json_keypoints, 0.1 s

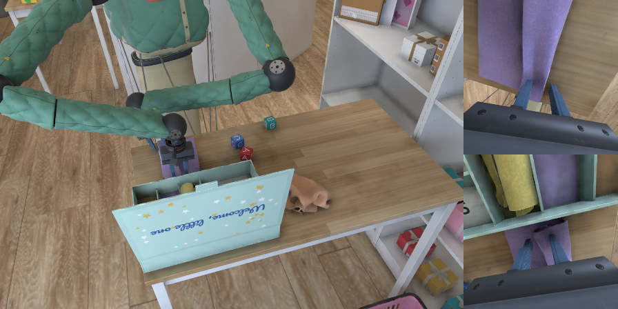R 578 -165 34, -1 -4 -100, -15 -99 4, 34. L 383 -188 19, 3 18 -98, -15 -97 -18, 34. Base. Camera 1492 -335 962, -67 28 -68, 42 91 -4
{"right": {"points": [578.5, -160.4, 153.9, 581.8, -138.0, 32.9, 573.5, -191.8, 35.0]}, "left": {"points": [379.3, -209.3, 136.6, 378.4, -214.3, 13.6, 386.8, -161.4, 23.5]}, "base": [0.0, 0.0, 0.000]}

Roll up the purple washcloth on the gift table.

{"right": {"points": [578.6, -160.7, 144.4, 582.1, -138.3, 23.5, 573.8, -192.0, 25.5]}, "left": {"points": [379.5, -208.4, 134.9, 378.4, -213.9, 12.0, 386.7, -161.2, 21.5]}, "base": [0.0, 0.0, -0.001]}
